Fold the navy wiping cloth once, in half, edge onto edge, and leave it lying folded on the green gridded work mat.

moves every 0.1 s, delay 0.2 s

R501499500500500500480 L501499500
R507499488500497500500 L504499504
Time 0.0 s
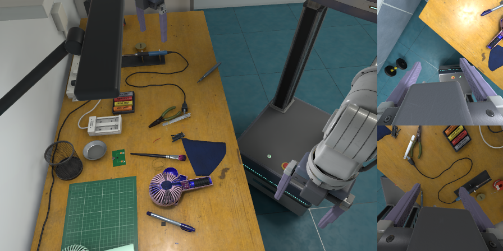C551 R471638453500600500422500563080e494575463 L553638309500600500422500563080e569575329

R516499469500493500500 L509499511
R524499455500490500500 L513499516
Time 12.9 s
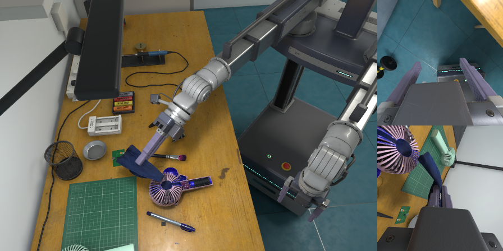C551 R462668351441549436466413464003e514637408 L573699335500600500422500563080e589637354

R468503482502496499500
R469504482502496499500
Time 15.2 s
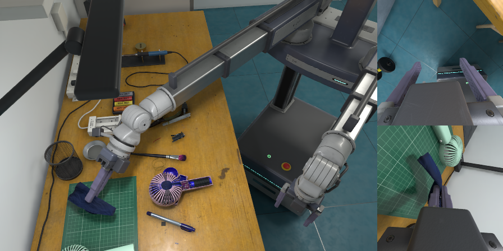C551 R433682333449557435465418456003e483646391 L574709335500600500422500563080e589646354

hold
R504507504504500497500
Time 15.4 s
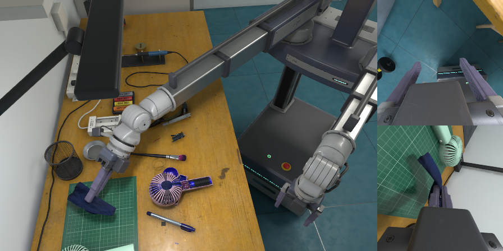C551 R433681333449557435465418455003e483646391 L573708335500600500422500563080e589646354

R506515507508500494500
R508518509509500493500
R508518510509500493500
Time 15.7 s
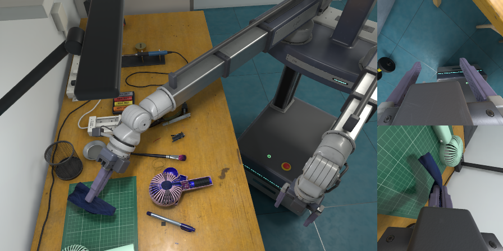C551 R434683334451560437463420453003e483646391 L573708335500600500422500563080e589646354

R508517509509500493500
R506515507508500493500
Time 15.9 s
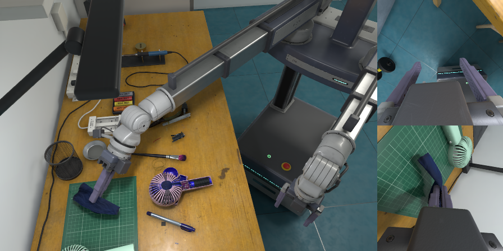C551 R435686335453565440460424449003e483646390 L573708335500600500422500563080e589646354

R504511505507500495500
R503507504505500496500
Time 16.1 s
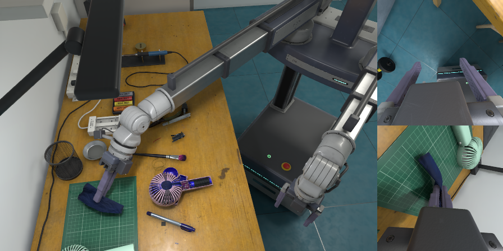C551 R437691337457572445456430444003e482646389 L573708335500600500422500563080e589646354

R502503502
hold
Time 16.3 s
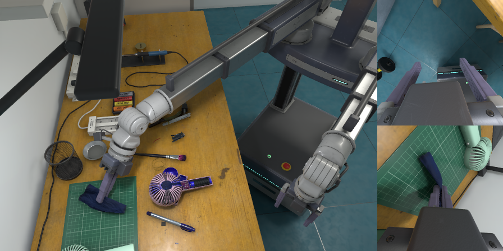C551 R438693338459575448454434441003e481646388 L573708335500600500422500563080e589646354

hold
hold
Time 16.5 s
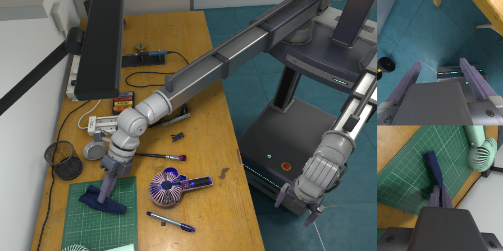C551 R438694339460577449453436440003e481646388 L573708335500600500422500563080e589646354

hold
hold
R501499500
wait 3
R500498500500500500529
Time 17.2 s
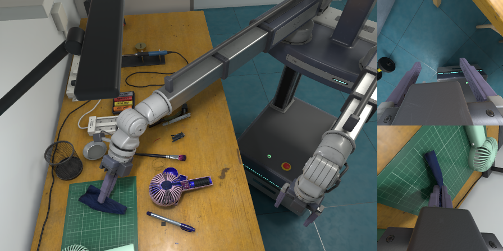C551 R438694338461577449453436440003e481646388 L573708335500600500422500563080e589646354

hold
hold
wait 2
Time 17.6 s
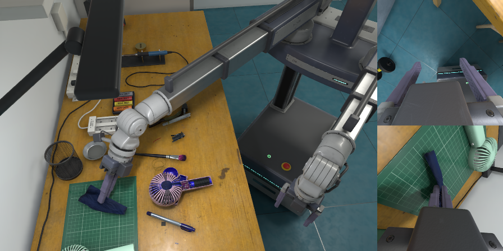C551 R438694338460577449453436440003e481646388 L573708335500600500422500563080e589646354

hold
hold
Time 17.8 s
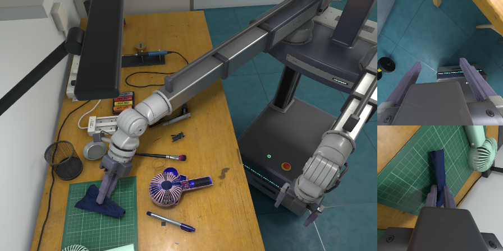C551 R438694338460577449453436440021e481646388 L573708335500600500422500563080e589646354

hold
R502497503499499501500
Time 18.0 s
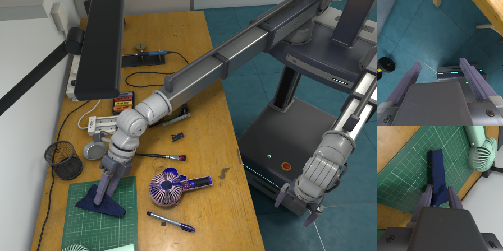C551 R438694338460577449453436440032e481646388 L573708335500600500422500563080e589646354

R505494507498499502500
R508491510496500503500
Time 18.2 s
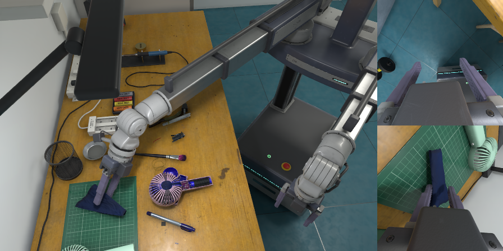C551 R438694338460577449453436440032e481646388 L573708335500600500422500563080e589646354

R509488511494500504500
R509484512493500506500
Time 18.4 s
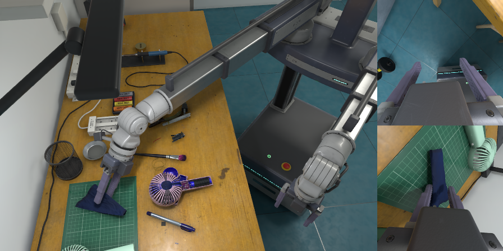C551 R439693340460575448454434441032e483646391 L573708335500600500422500563080e589646354

R510480513491500508500
R512477513490500508519
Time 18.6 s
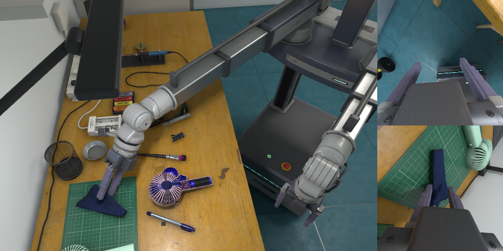C551 R441691342457571444456430444032e486646396 L573708335500600500422500563080e589646354

R512477515490500508500
R513478516491500508537
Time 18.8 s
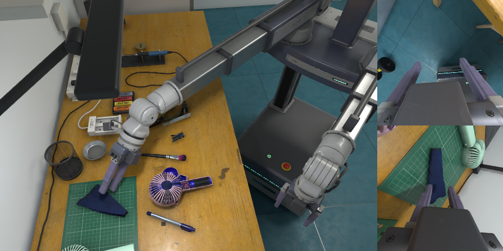C551 R442688344454567441459426447032e489646398 L573708335500600500422500563080e589646354

R514479518491500507500
R515480519492500506540
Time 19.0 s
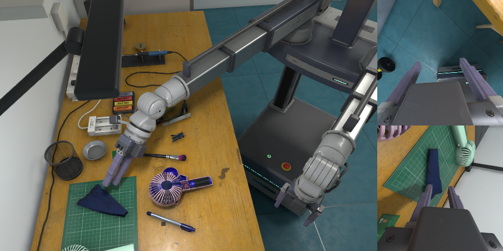C551 R445683347451560437464420452032e493646404 L573708335500600500422500563080e589646354

R516481521493500506535
R515484519494500505500
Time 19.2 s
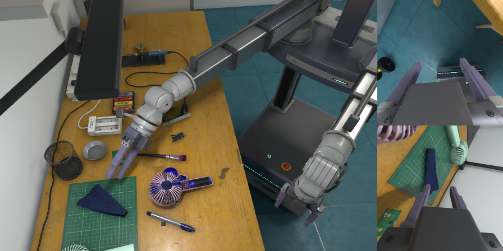C551 R448678352448552432468415459050e500646412 L573708335500600500422500563080e589646354

R513487516495500504500
R508491510
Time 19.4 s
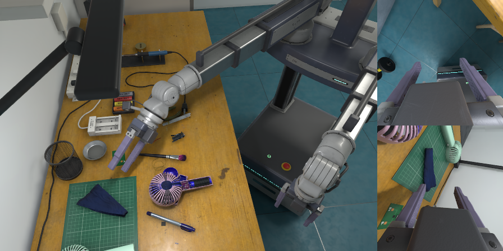C551 R450676355446548431471412462063e502646415 L573708335500600500422500563080e589646354

hold
R501498501
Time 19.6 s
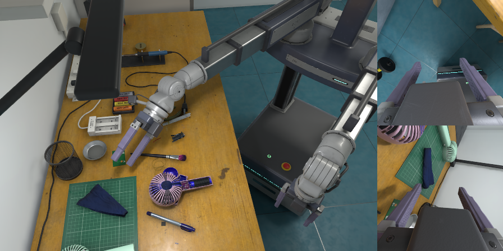C551 R454673359445543429474410465080e507646421 L573708335500600500422500563080e589646354

R500499500500500500500
hold
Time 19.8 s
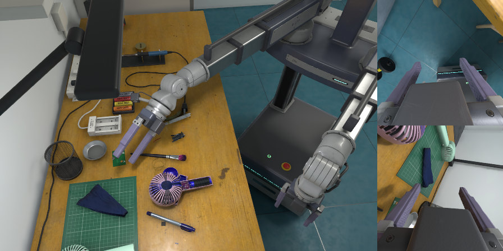C551 R454673359445543429474410466080e507646421 L573708335500600500422500563080e589646354

hold
hold
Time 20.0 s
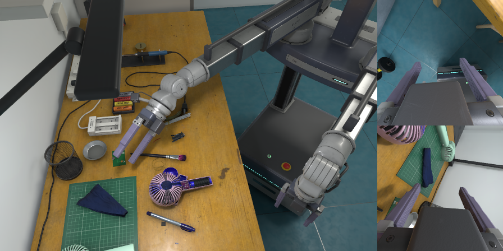C551 R454673359445543429474410466080e507646421 L573708335500600500422500563080e589646354

hold
hold
